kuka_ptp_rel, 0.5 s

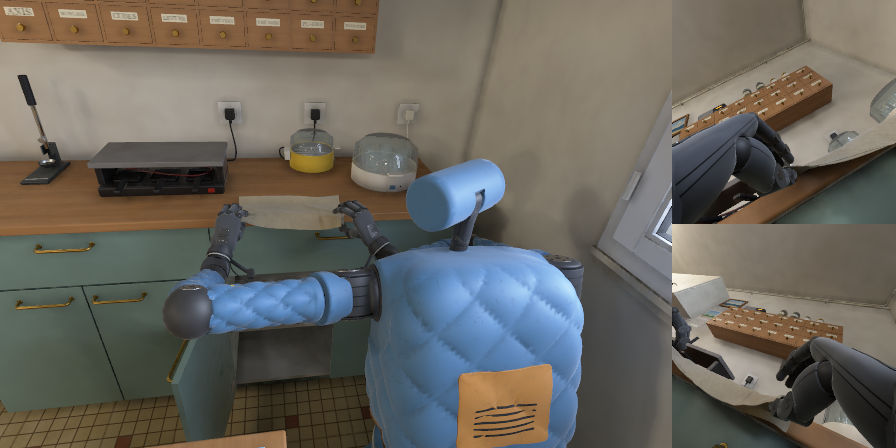R joints 92 -3 -92 114 -45 -78 87, 523 213 892, 80 57 -17, 14 10 98, 26, tips 17 24 124, 25 66 125, 6 66 125, -14 66 121. L joints 78 116 -83 119 79 55 12, 539 494 895, 94 -26 -20, -20 5 -98, 8, tips 17 -32 124, 24 -55 125, 6 -58 125, -14 -59 121. Torso joints 71. Camera -451 408 1462, 84 -16 -51, -16 -99 5

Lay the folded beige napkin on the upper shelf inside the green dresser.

R: PTP_REL {A1 -0.73, A2 0.20, A3 -0.60, A4 0.08, A5 -0.94, A6 -0.09, A7 0.23}
R: GRIP(8.6)
R: SET_thumb({thumb_x 0.1, thumb_y 7.2, thumb_z 0.1})
R: SET_index({index_x -1.7, index_y -7.4, index_z 0.1})
R: SET_middle({middle_x 0.0, middle_y -7.5, middle_z 0.1})
R: SET_ring({ring_x 0.7, ring_y -7.5, ring_z 0.0})
L: PTP_REL {A1 -0.10, A2 -0.09, A3 -0.27, A4 -0.14, A5 -0.13, A6 0.32, A7 -0.03}
L: GRIP(0.0)
L: SET_thumb({thumb_x -0.2, thumb_y -7.3, thumb_z 0.3})
L: SET_index({index_x 0.6, index_y 4.6, index_z -0.8})
L: SET_middle({middle_x 0.0, middle_y 8.4, middle_z 0.2})
L: SET_ring({ring_x 0.7, ring_y 7.4, ring_z 0.1})
